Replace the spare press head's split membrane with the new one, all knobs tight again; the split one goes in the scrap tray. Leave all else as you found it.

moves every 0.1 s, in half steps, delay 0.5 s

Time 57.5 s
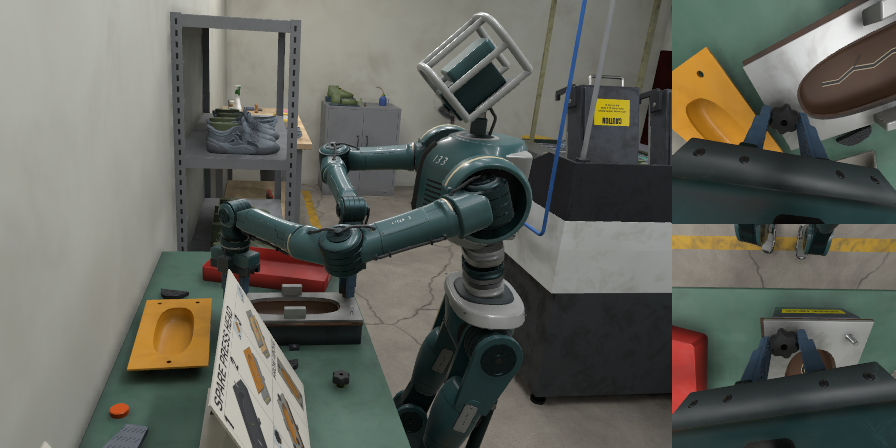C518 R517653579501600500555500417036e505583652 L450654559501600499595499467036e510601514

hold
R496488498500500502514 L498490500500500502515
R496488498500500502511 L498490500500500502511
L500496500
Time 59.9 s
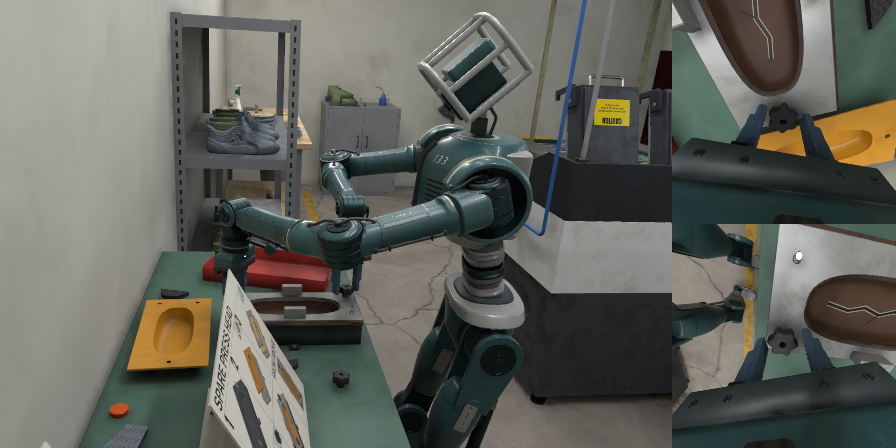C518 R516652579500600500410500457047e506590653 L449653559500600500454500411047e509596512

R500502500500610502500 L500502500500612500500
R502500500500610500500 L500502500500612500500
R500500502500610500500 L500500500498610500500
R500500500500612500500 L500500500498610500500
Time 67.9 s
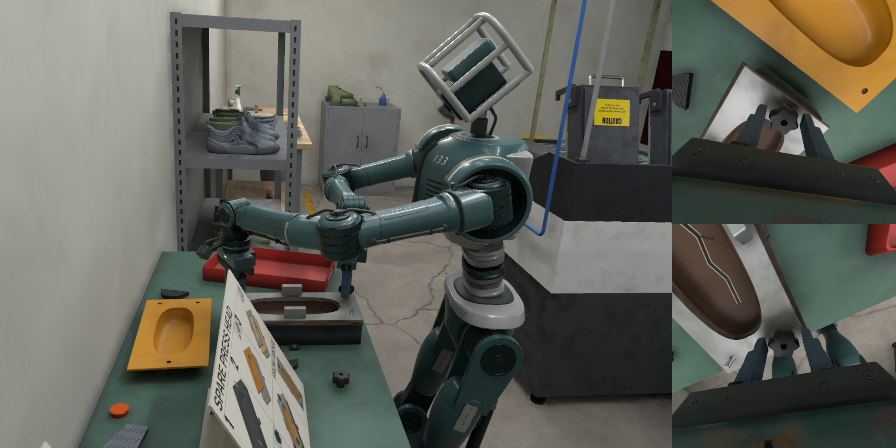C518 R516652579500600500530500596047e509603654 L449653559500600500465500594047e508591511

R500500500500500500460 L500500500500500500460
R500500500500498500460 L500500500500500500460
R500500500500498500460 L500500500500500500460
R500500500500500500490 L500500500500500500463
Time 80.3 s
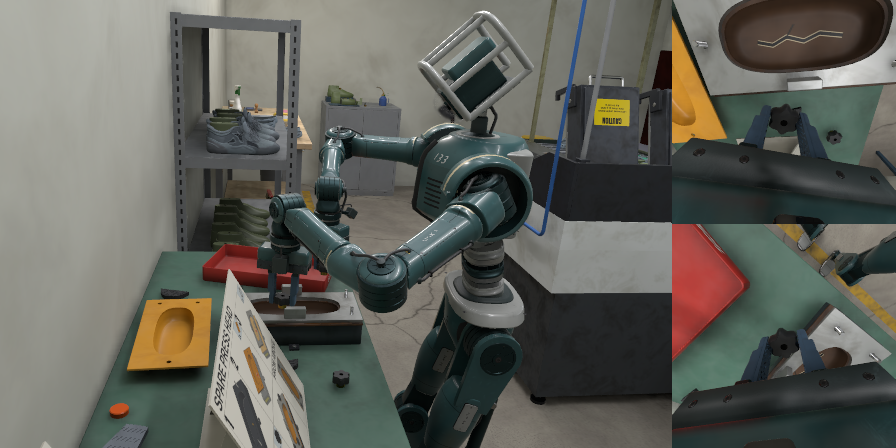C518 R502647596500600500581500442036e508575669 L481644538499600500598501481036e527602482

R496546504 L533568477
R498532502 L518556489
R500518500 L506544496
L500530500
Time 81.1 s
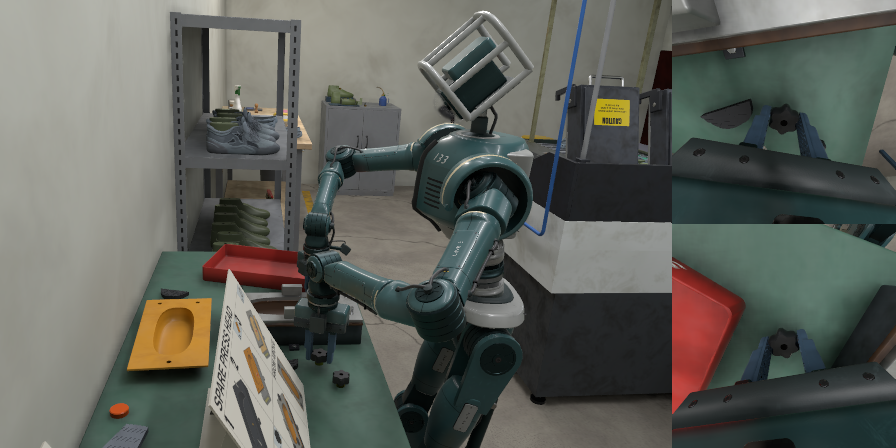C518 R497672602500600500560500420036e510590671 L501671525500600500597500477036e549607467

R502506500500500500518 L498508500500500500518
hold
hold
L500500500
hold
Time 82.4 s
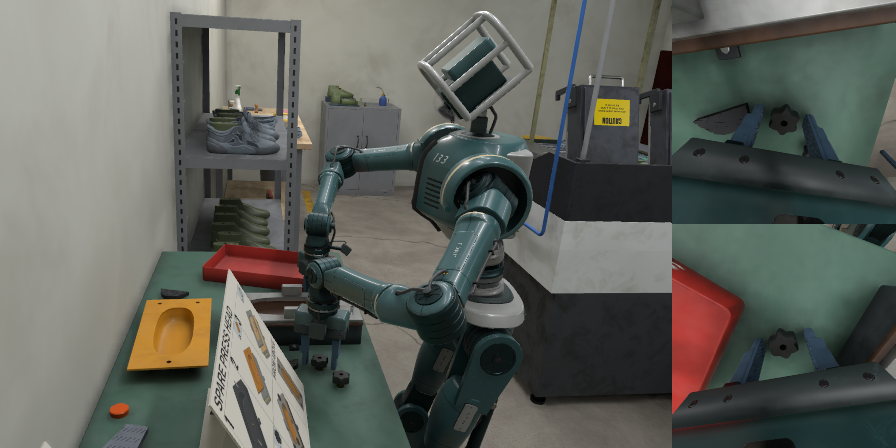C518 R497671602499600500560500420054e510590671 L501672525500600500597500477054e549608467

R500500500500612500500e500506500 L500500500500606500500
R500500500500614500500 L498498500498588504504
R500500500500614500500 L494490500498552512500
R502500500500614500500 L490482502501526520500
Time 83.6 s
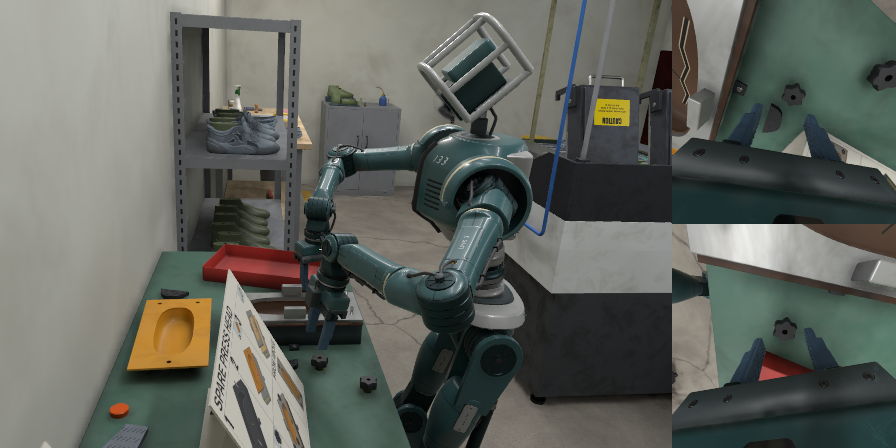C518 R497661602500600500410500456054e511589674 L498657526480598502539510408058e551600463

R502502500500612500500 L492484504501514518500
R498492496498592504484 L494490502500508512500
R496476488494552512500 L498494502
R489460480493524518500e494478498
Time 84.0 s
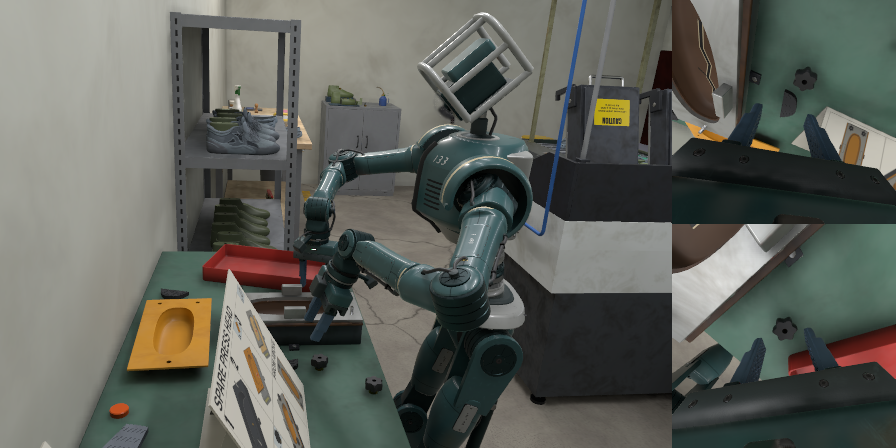C518 R497661602500600500411500546054e513594675 L494651527458590506520516403058e557596459

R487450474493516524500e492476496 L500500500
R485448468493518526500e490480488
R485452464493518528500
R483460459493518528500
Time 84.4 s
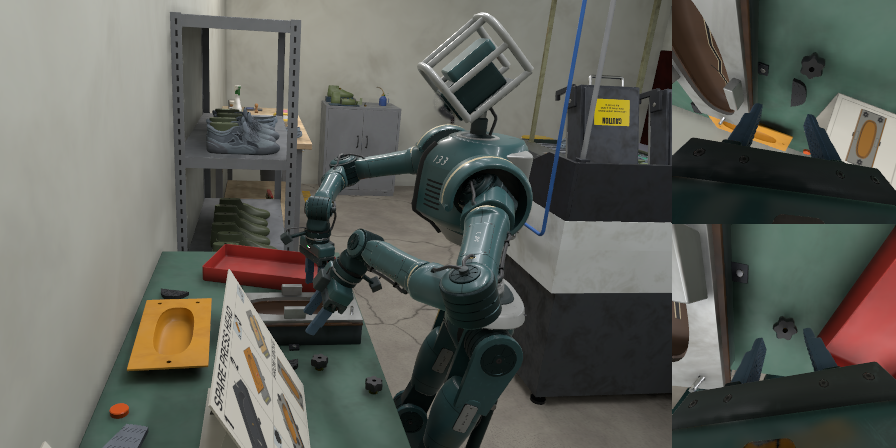C518 R496660601498600499453500588048e514597675 L493648527450586509512517402058e559595458

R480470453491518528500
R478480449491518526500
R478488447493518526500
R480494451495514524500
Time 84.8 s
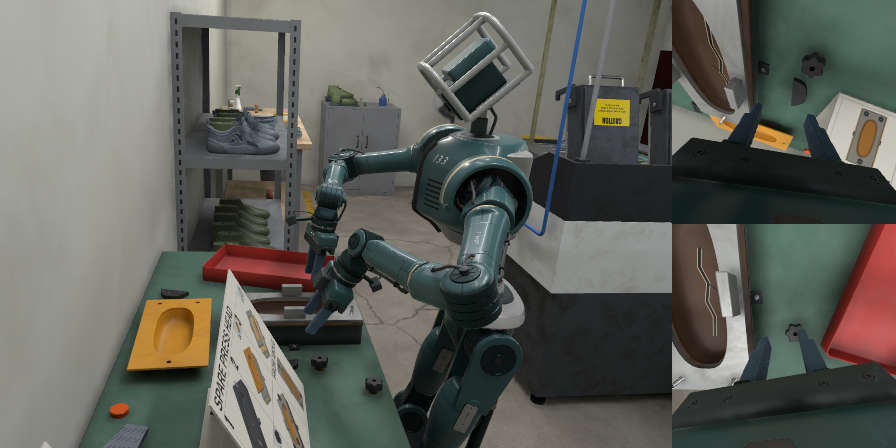C518 R493649595478597494467498594038e512592673 L493648528450586509512517402058e559595458

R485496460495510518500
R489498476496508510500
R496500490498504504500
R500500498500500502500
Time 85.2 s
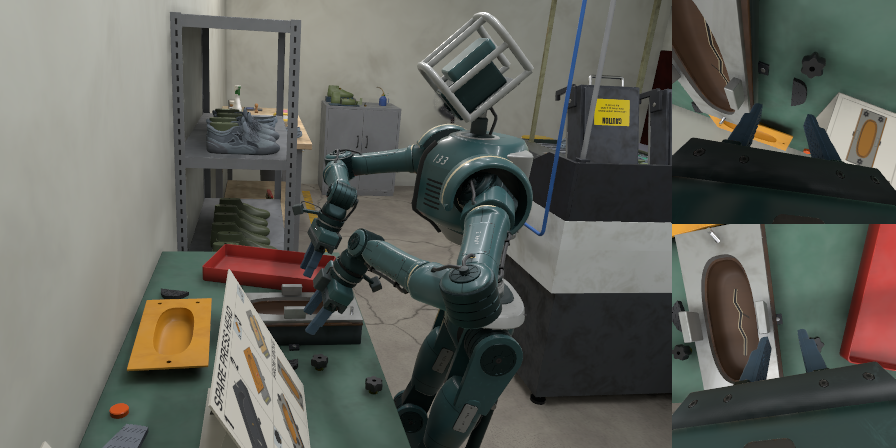C518 R490644586461592492479499598038e509592667 L493648528450586509512517402058e559595458

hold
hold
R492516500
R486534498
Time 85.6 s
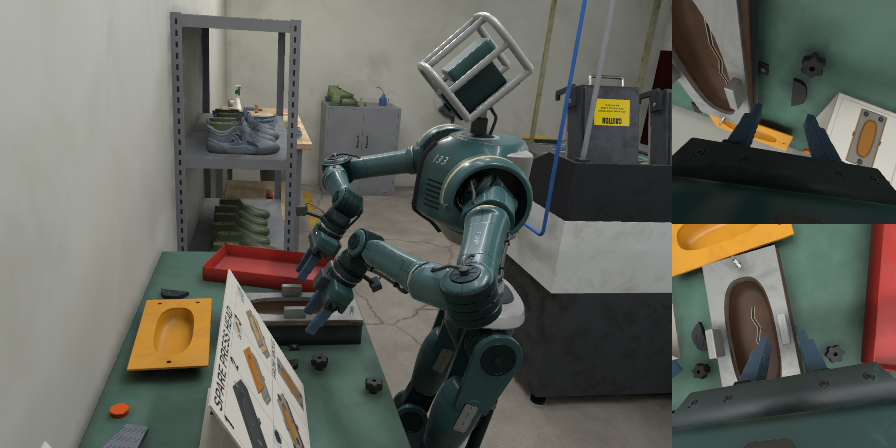C518 R487643578450587493486500599038e507594657 L493648528450586509512517402058e559595458

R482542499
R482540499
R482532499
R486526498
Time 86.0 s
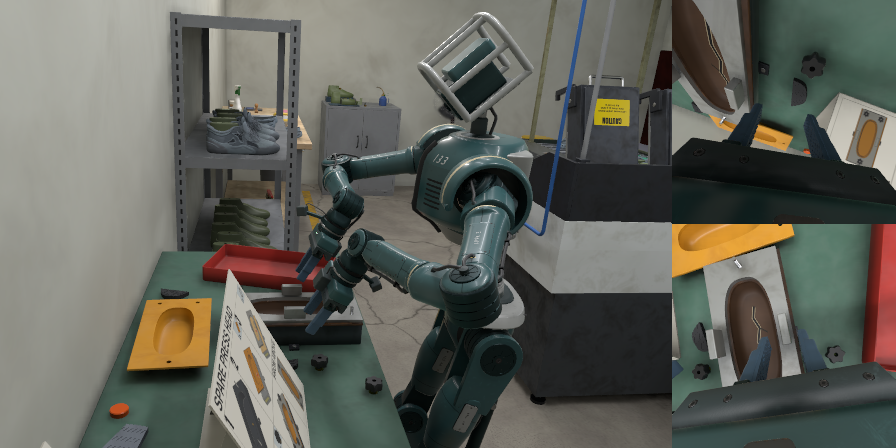C518 R486644578450586493486500599038e507594657 L493648528450586509512517402058e559595458

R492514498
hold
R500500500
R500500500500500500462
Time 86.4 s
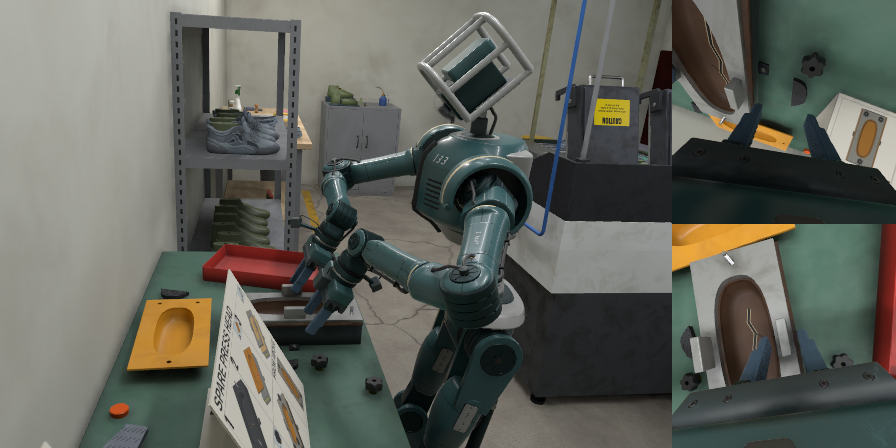C518 R483652578450586493486500599038e508597657 L493648528450586509512517402058e559595458

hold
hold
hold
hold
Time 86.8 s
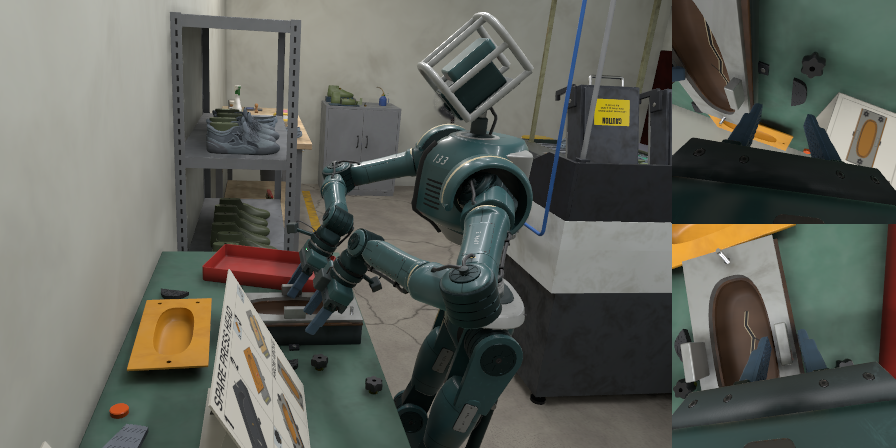C518 R482654578450586493486500599038e509599657 L493648528450586509512517402058e559595458

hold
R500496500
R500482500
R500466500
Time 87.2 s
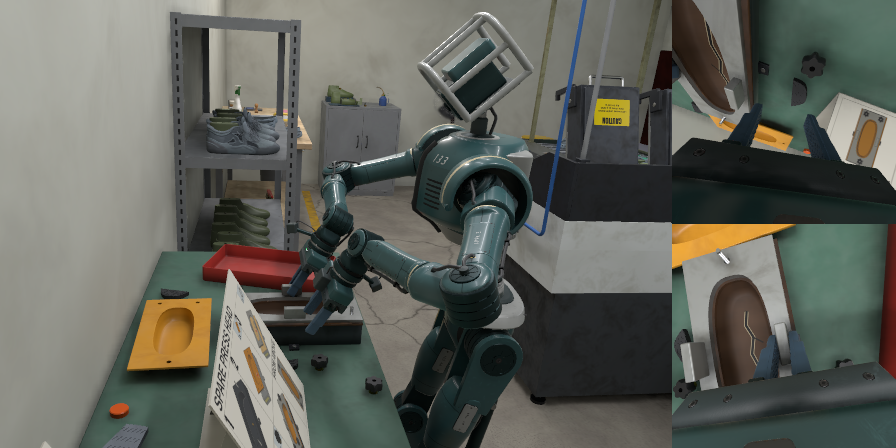C518 R482654578450586493486500599014e509599657 L493648528450586509512517402058e559595458

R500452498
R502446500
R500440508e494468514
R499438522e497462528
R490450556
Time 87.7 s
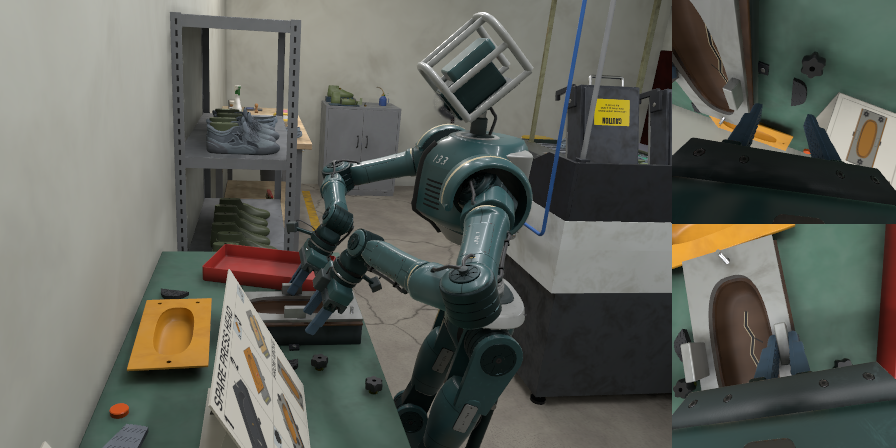C518 R482653578450587494486499599014e508598657 L493648528450586509512517402058e559595458

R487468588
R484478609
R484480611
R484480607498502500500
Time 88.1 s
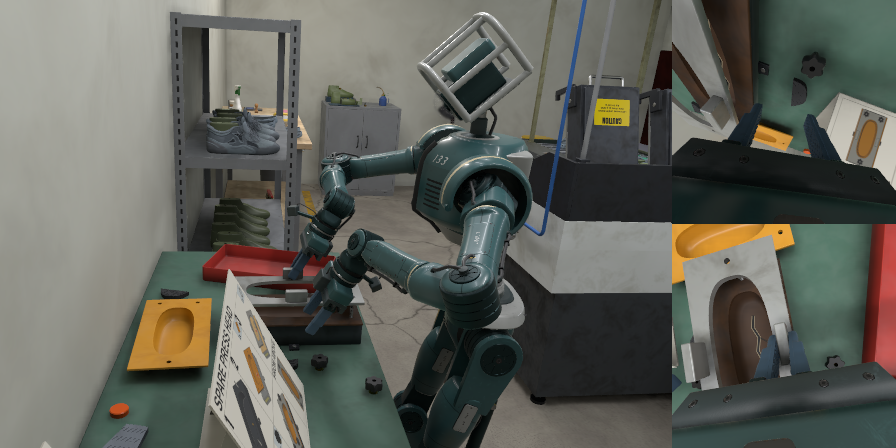C518 R482642579450587494486499599014e507593657 L493648528450586509512517402058e559595458

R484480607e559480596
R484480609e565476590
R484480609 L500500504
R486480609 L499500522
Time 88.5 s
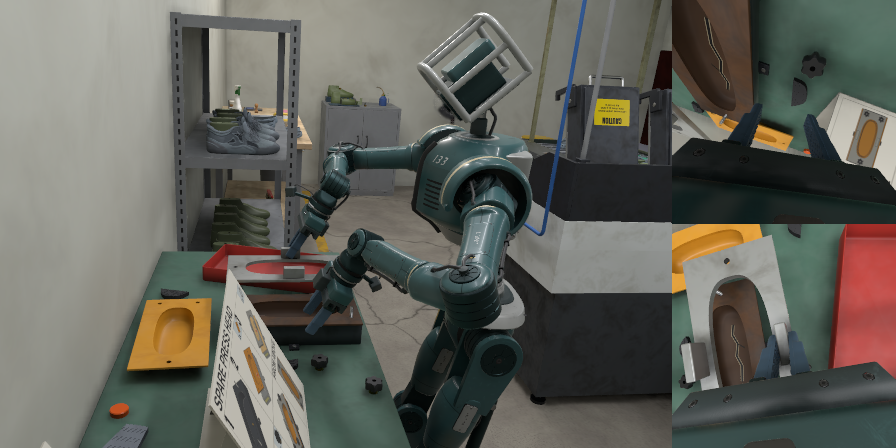C518 R478636598450586493485499599014e511588674 L493648528450586509512517402058e559595458

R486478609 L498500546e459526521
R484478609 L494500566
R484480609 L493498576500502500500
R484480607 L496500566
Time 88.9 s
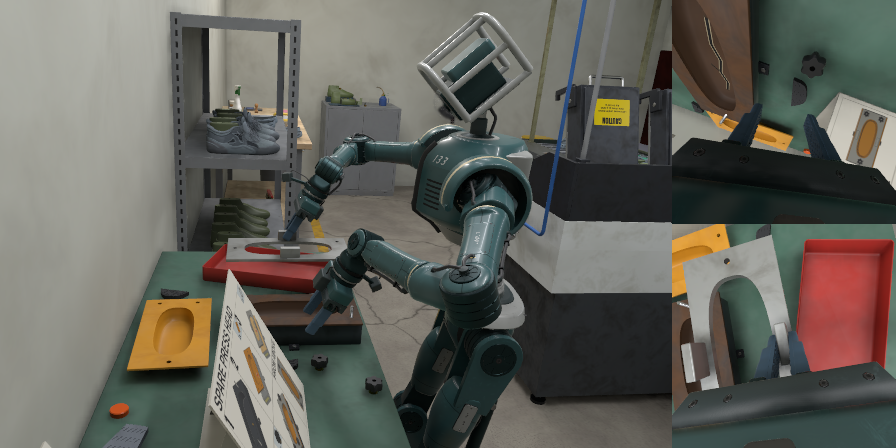C518 R474632620450587493485499599014e523584694 L493648528450586509512517402058e559595458

R484480609 L498500546
R486478609 L501498522
R486480607496502500500 L500498506
R485480603
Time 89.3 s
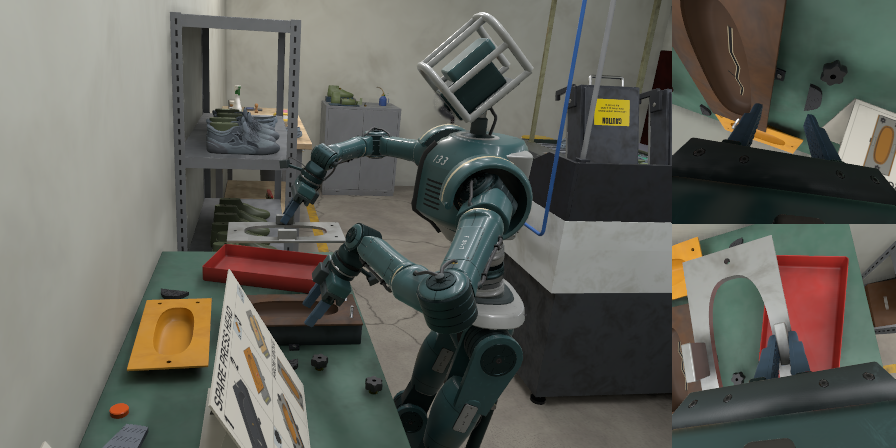C518 R470628646451587494485499599014e541580710 L492648540450586510511518402058e548603465

R485480597 L500500500
R491484576
R494488552
R497490524
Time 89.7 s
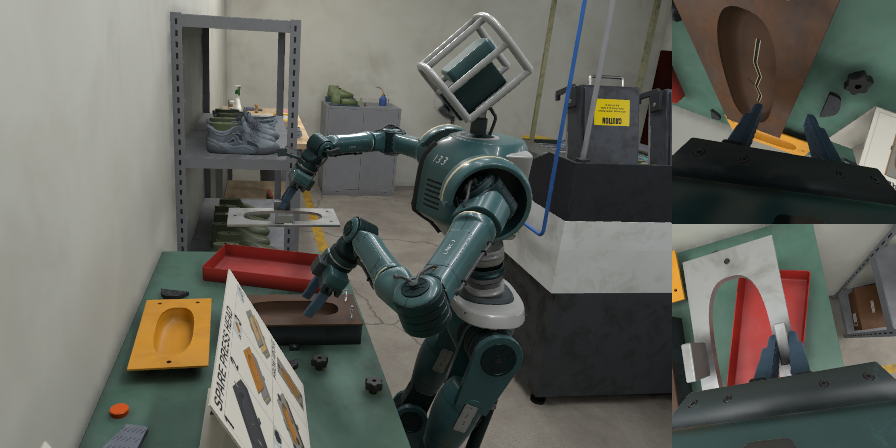C518 R466625669451587493485499599014e554579716 L492648547450586510511518402058e543606470

hold
R502496498
hold
hold
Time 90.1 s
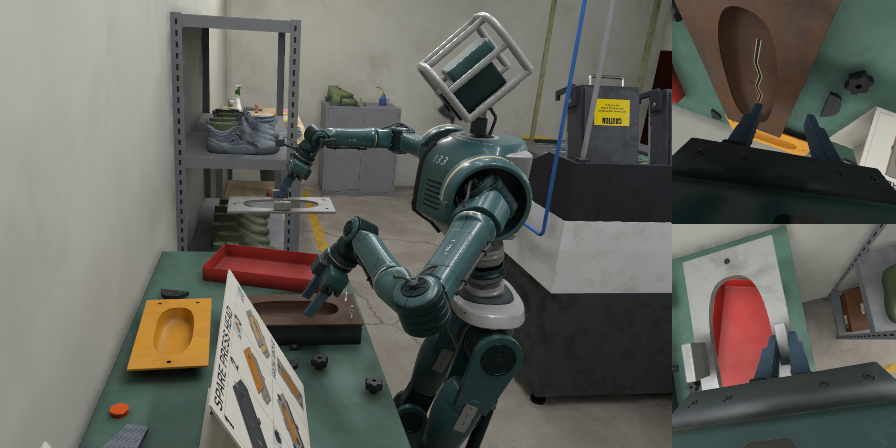C518 R463622685451587493486500599014e559578718 L491648547450586510511518402058e543607470

R502496500496500500500
Re502494502 L494512500502498500500
L480532505
R500496498 L472548507502498500500
L470554507
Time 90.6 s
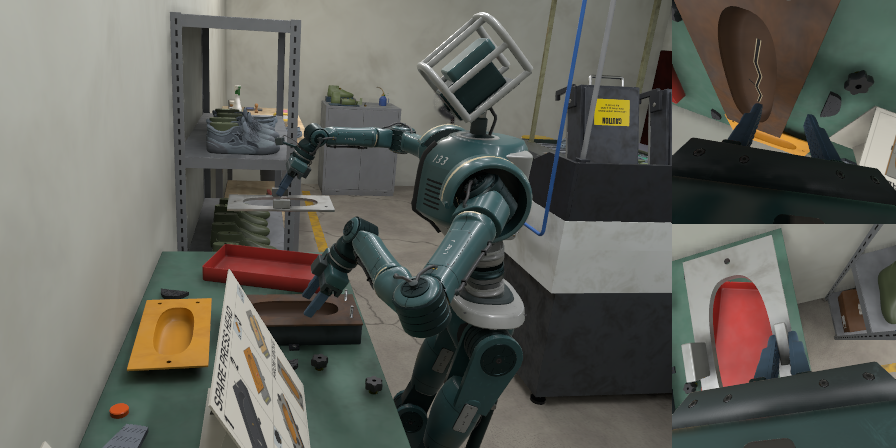C518 R463622686451587494486499599014e559578718 L491648547450586510511518402058e543607470

L474548507
L478540505
L484528505
hold
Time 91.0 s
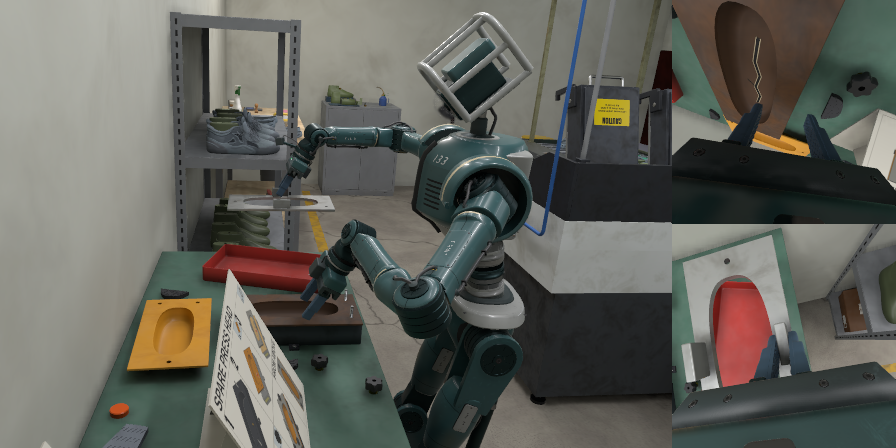C518 R463622687451587493486500599014e560577718 L490651547450586510512518402058e543608471

hold
hold
L502500498500498500460
L500500500500498500460
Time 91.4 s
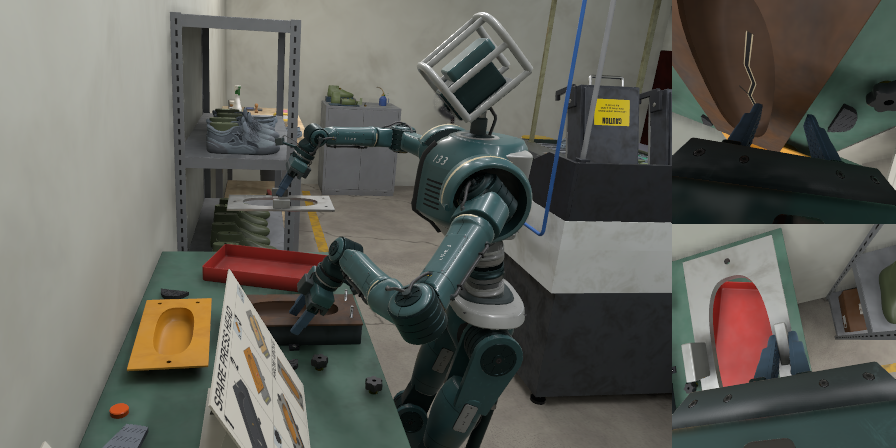C518 R463622686451587493486500599014e560577718 L484661548450586510512519403058e542612474

L500500500500500500460
L500498500500500500460
L500498500500500500462
hold
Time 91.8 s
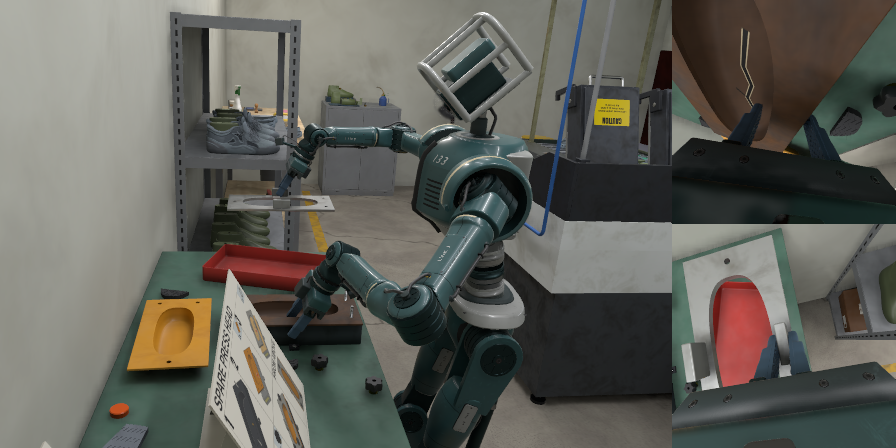C518 R463622686451587493486500599014e559577718 L483663549450586510512519403058e542613474

L500492500
L500478500
L502464500
L500458500e488480496
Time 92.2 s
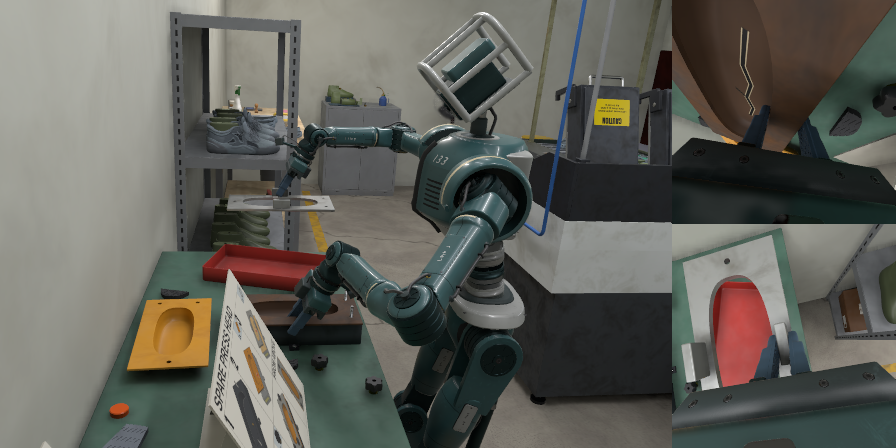C518 R463622686451587493486500599014e559577718 L483663549450586510513519403038e542613474

L500450500
L500438500
L496436514502502500500
L489444538502504500500
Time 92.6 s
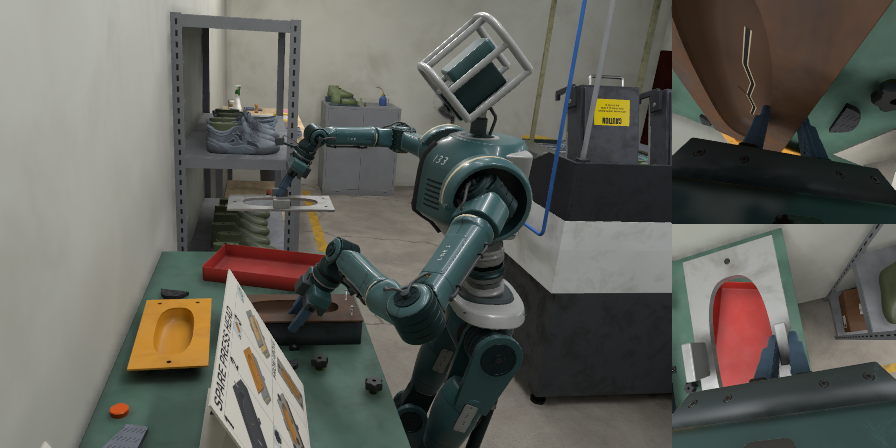C518 R463622686451587493486500599014e559577718 L483660548451586510513518403036e542612474

L480462567502506502500
L475484589500508502500
L473498601500510502500
L471502603502510500500e447508586
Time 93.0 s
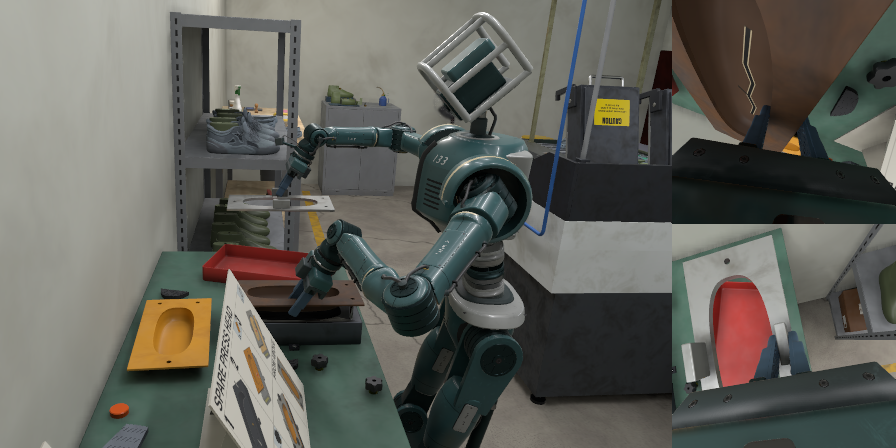C518 R463622686451587493486500599014e559577718 L483648549451586510513518402036e537607474

L471500603502510500500
L471500603502510502500
L471502603502512502500
L471502601502512502500
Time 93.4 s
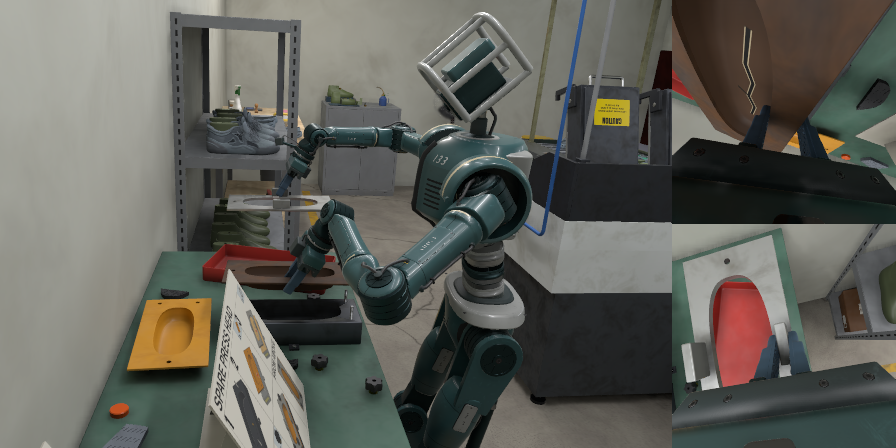C518 R463622686451587493486500599014e559577718 L478643564451586511508518402036e528609484

L471500601502510502500
L471500603504510502500
L471500605504510502500
L471502603502510500500
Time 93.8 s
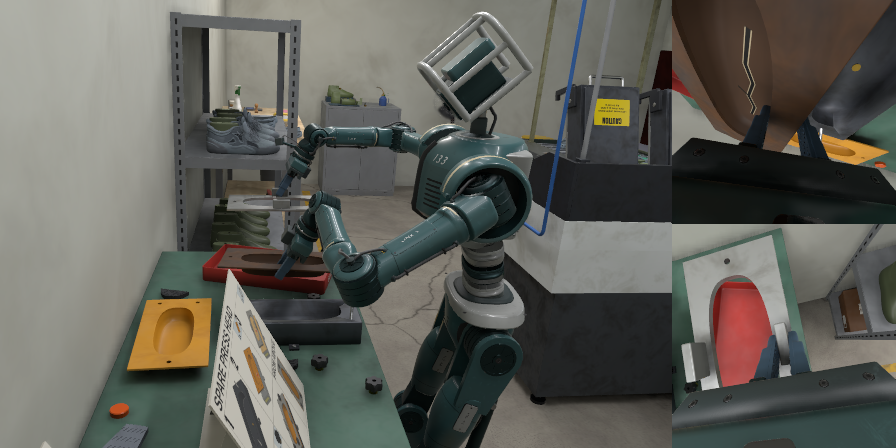C518 R463622686451587493486500599014e559577718 L472644585452587515501517402036e518610503

L471502603502510500500
L469500603502510502500
L473510589502510502500
L480530567504508502500
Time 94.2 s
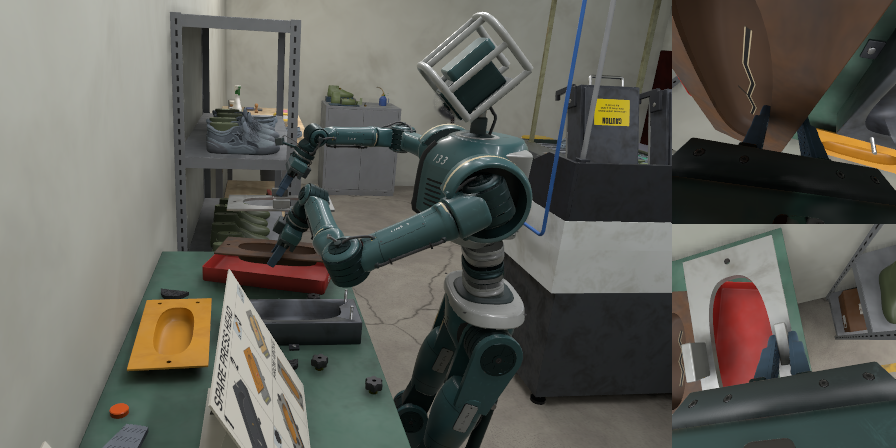C518 R463622686451587493486500599014e559577718 L464645610453586519493518402036e512609528

L489544538
L496546514
L498534502
hold
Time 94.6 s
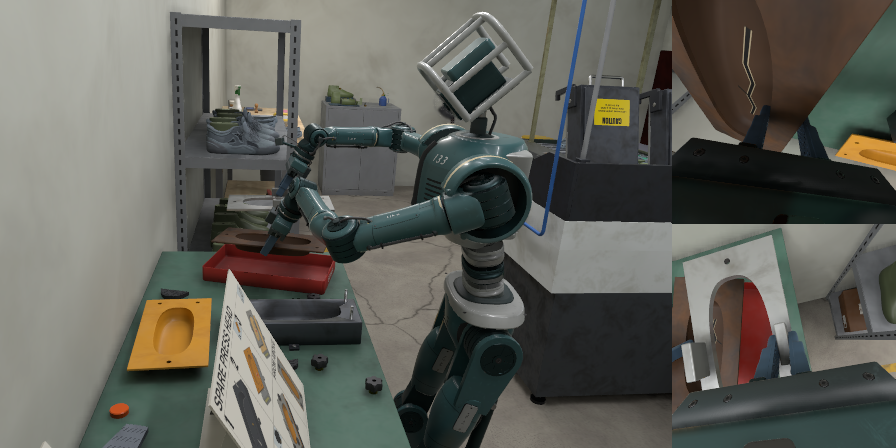C518 R463622687451587493486500599014e559577718 L458647631455587521486517402036e512604549

L502502500
hold
hold
hold
